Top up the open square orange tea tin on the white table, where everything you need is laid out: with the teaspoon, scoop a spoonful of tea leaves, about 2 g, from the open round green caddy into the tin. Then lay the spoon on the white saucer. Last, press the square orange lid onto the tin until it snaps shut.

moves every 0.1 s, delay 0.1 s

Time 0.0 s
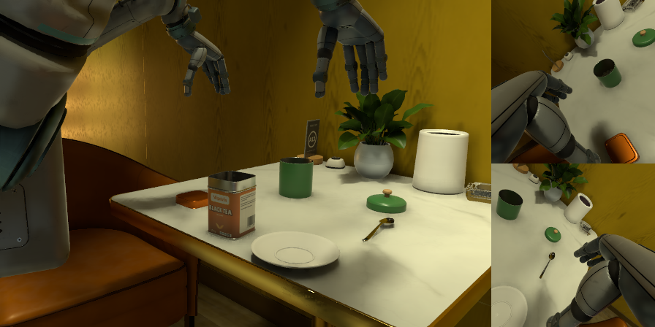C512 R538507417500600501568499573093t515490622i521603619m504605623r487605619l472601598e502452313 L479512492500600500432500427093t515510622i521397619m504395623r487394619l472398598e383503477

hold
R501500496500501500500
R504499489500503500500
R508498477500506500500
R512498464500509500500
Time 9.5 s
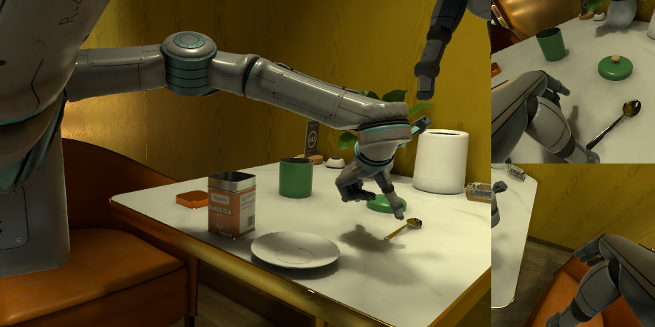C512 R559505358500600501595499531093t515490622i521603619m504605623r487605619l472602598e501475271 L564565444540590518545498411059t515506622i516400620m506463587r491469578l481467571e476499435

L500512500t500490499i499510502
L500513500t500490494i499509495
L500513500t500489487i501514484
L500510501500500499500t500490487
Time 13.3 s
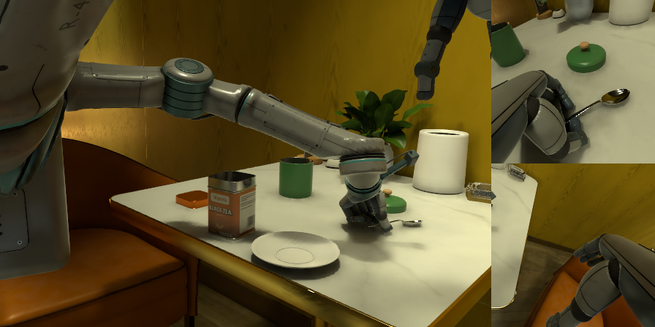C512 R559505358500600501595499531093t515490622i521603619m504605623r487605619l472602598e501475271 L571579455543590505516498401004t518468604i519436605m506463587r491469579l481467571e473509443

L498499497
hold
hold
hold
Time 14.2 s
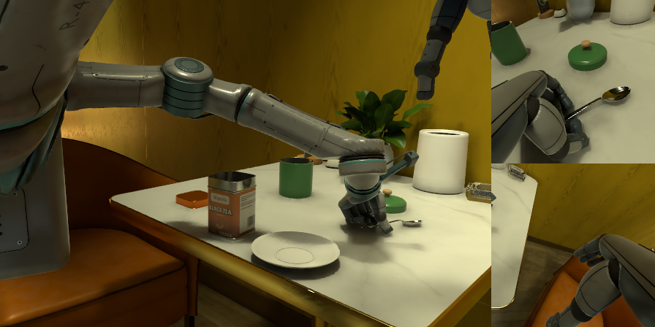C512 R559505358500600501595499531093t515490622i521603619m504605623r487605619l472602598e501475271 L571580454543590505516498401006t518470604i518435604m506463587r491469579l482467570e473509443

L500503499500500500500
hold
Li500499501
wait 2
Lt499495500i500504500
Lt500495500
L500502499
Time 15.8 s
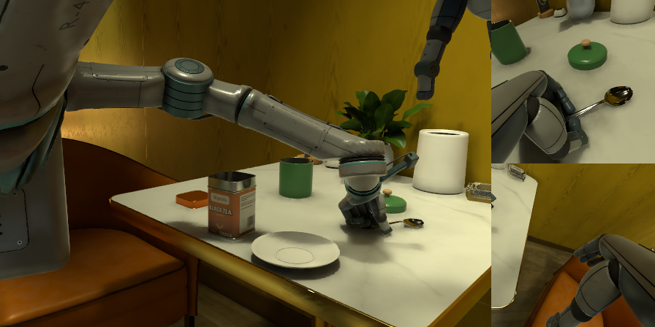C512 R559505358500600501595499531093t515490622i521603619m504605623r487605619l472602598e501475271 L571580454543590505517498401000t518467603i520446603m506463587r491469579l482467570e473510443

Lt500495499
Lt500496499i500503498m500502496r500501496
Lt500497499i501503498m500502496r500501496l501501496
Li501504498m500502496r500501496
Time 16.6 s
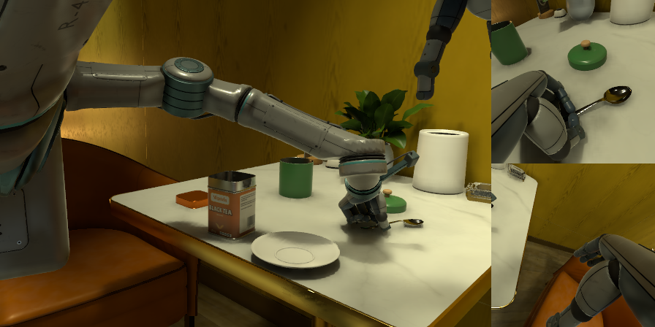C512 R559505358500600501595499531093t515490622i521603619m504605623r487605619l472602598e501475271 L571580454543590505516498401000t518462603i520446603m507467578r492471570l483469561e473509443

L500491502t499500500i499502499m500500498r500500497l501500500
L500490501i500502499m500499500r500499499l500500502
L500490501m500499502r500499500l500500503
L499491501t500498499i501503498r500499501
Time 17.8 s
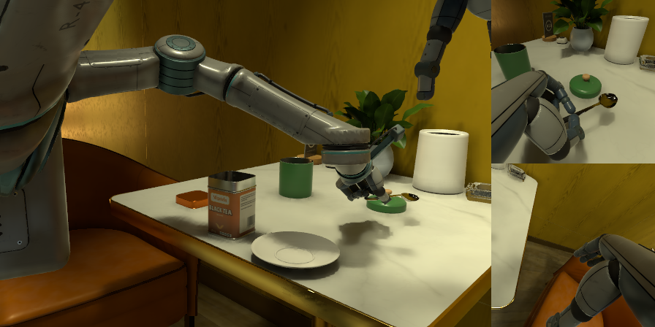C512 R559505358500600501595499531093t515490622i521603619m504605623r487605619l472602598e501475271 L571562455565574517516509402000t518462605i520447602m507467577r492470570l483469562e469498449

L500494500502500495500
L500498500501500498500
hold
hold
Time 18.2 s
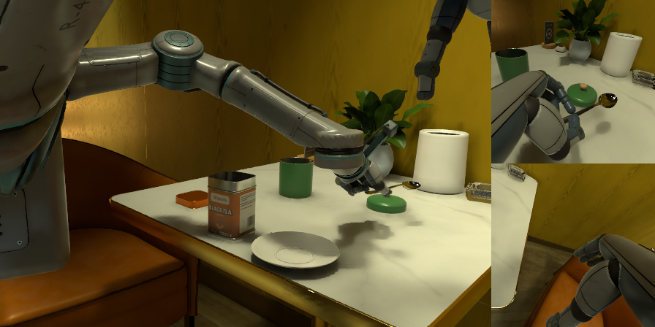C512 R559505358500600501595499531093t515490622i521603619m504605623r487605619l472602598e501475271 L571560455570569519517511402000t518462605i520447602m507467577r492470570l483469562e468497449

L496496506499501502500
L491491513499504504500
L485485522498507507500
L479481528496509509500
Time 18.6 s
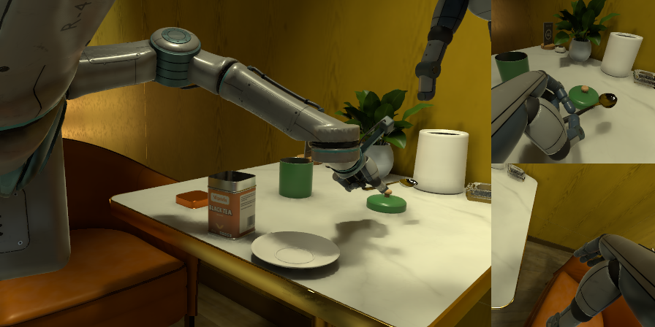C512 R560505357500600501595500531093t515490622i521603619m504605623r487605619l472602598e501475271 L568557459567572516512510401000t518462605i520447602m507467577r492470570l483469562e463493455

L476478533496511511500t500497497i500502500m500500501l501500502
L474478536497511512500t500496497l501500501e460489531
L474480536497511512500m500500499r500500498
L474481537497512513500t500497497m500500499
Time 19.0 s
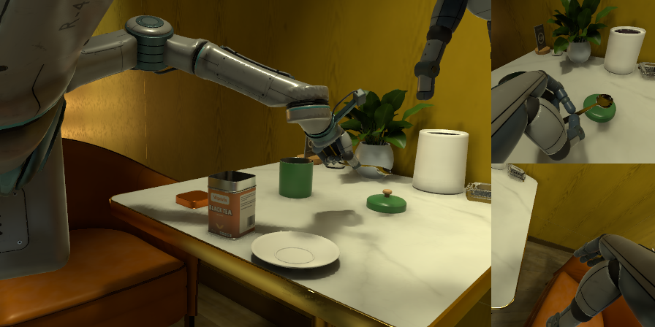C512 R559505358500600501595499531093t515490622i521603619m504605623r487605619l472602598e501475271 L557549473556583502495505400000t518462605i520447603m507467578r492470570l483469562e445488468

L473482537498512513500
L473484537498512513500
L473486535499512513500t500496496i500503498l500499500
L472486536500512513500m500500499r499500497
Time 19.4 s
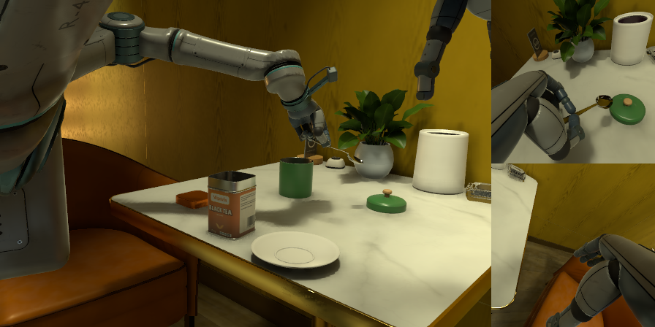C512 R559505358500600501595499531093t515490622i521603619m504605623r487605619l472602598e501475271 L544542488538592490477499403000t518462605i520447603m507467577r492470570l483469562e432485474

L472486536501512513500
L471486536501512513500l501500500
L472488536501512513500t500495496m500500498r500500497l501500499
L473492536502512513500
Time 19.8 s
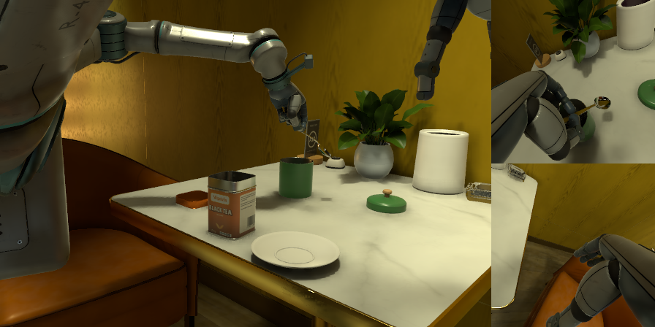C512 R559505358500600501595499531093t515490622i521603619m504605623r487605619l472602598e501475271 L531536504517598486460494408000t518462604i519446603m507467576r492470568l482469561e424484476

L475495534503511513500m500501498r500500497l501500499
L477496531503511512500
L484497523502508509500
L490498515502505506500
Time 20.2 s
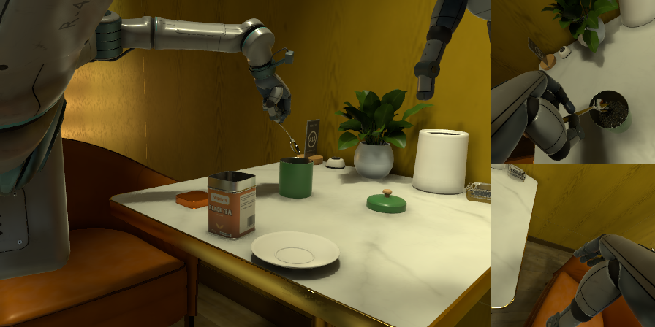C512 R559505358500600501595499531093t515490622i521603619m504605623r487605619l472602598e501475271 L519534518497599488447488416000t518462604i519446603m507467574r492470566l483469559e424484476

L495499507
Lt500497497i501503498l501500501
Lt500498498m500499502r500500501l501500503
Lm500499503r500500502
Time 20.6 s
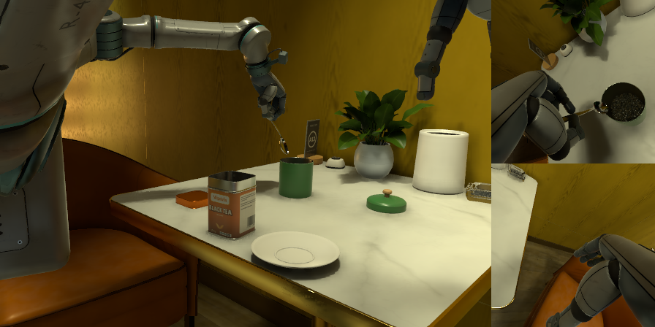C512 R559505358500600501595499531093t515490622i521603619m504605623r487605619l472602598e501475271 L517533521493599489445487417000t518462604i520446603m507468574r492470566l483469559e424483476

L500500499l501500504
L496500496m500500503r499500501e493503503
L491500491501498499500t500497497
L485500486502497499500m500500501
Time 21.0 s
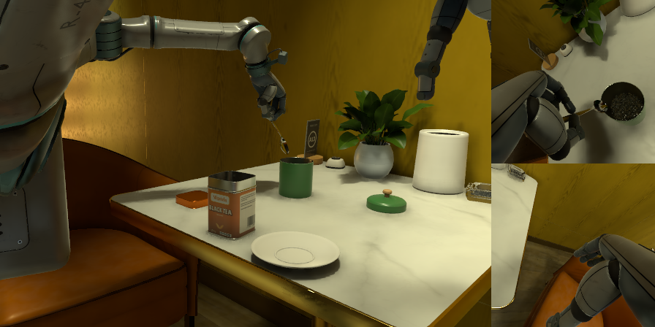C512 R560505358500600501595500531093t515490622i521603619m504605623r487605619l472602598e501475271 L516533520493599490446487417000t518462604i520446603m507467577r492470569l483469562e421484477

L481500482502496499500r500500499
L479500481502496499500m500500499l501499500
L480502481503496499500
L485508483502496499500i500504498r500500498
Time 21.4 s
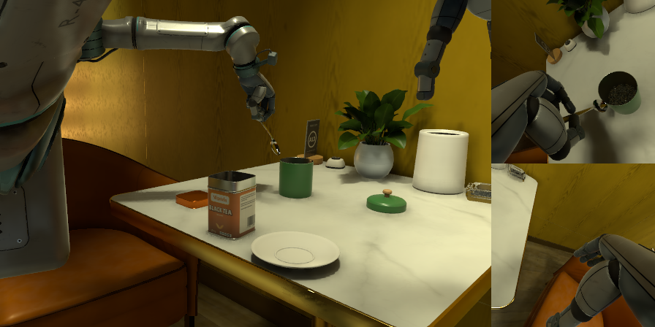C512 R559505358500600501595500531093t515490622i521603619m504605623r487605619l472602598e501475271 L508533512496600493450492414000t518462604i520446603m507467577r492470569l483469562e409484478

L491516484501497499500t499496497m500500498r500500497l501500500
L496522486502497500500l501500499
L499525487502497500500t500498498i501503499m500500499r500500498l501500500
L500524488501498499500m500500501r499500500l501500502
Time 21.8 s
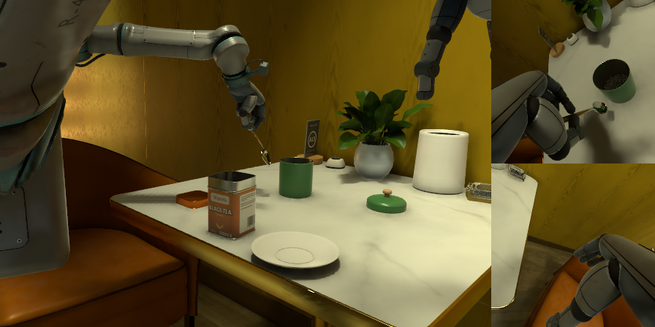C512 R559505358500600501595500531093t515490622i521603619m504605623r487605619l472602598e501475271 L504541505498600497455496411000t518462604i519446603m507467575r492470568l483469560e406487479

L500523490501498499500i501503498m500500502
L500520494m500500503r500500501
L501520496
L502518498
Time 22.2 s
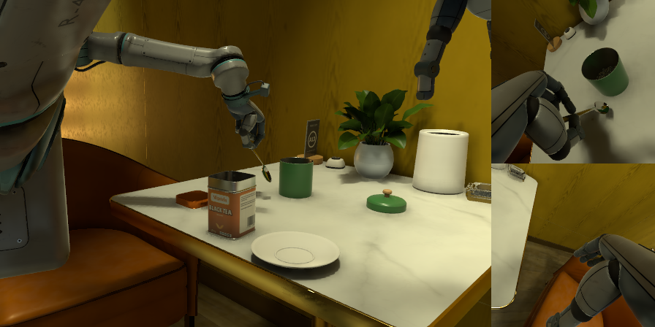C512 R559505358500600501595499531093t515490622i521603619m504605623r487605619l472602598e501475271 L504551501499600498457497410000t518462604i520446603m507467577r492470569l483469562e407489479

L501518498t499497497
L498517500499499498500t500497499i500503498m500500499
L500499500500500500500t500497499m500500498r499500498l501500500
Lm500500497r499500497l501500499
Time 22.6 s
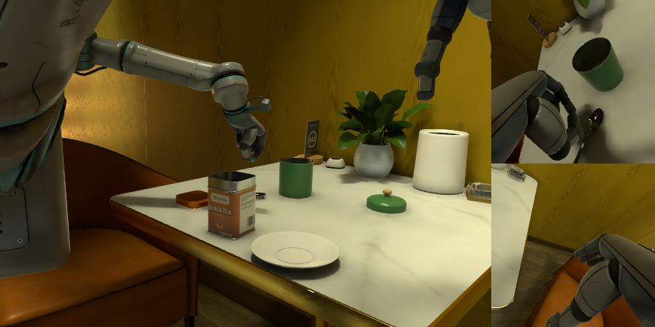C512 R559505358500600501595499531093t515490622i521603619m504605623r487605619l472602598e501475271 L504558501499600497457497410000t518460603i520449602m507467578r492470570l483469562e408490480

Lt500497499
Lm500500498r500500497
hold
Ll500499500
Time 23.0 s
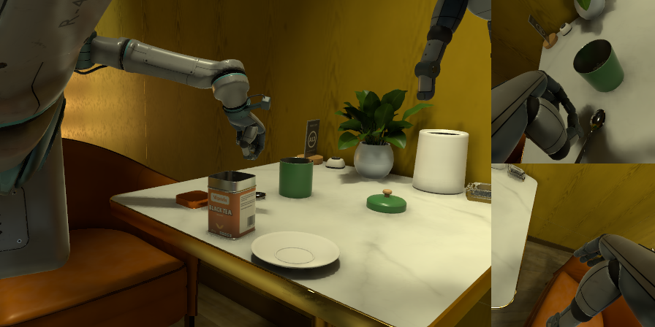C512 R559505358500600501595499531093t515490622i521603619m504605623r487605619l472602598e501475271 L505555501498600498457497410000t518460603i520449602m507467575r492470568l483470561e408489480

L497503500500498499500i500501499m500500501r499500500l500499502
L494507501499495497500t500499500i500498501m500499503r500500504l501500504
L489512501499490494500t500503501i499493502m500500508r500499507l501500506
L484516502499486492500t500502501i499495502m499499506r500498506l500499505
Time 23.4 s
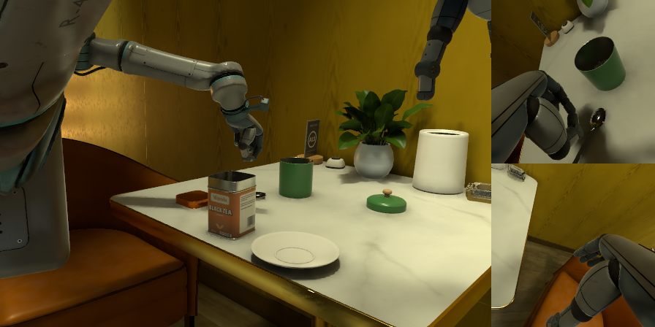C512 R559505357500600501595499531093t515490622i521603619m504605623r487605619l472602598e501475271 L503557501502600497462498408000t518460603i520447602m507466576r492470570l482469562e405492480

L483518502498484491500t500506502i499492502r499498504l500499503
L483520502498484491500t500502501i499497501m500499503r499499503l500499502
L483520502498484491500t500507501i499493501m500499503l500499502
L482520501498484491500t500502499i500498500m500499503l500499502
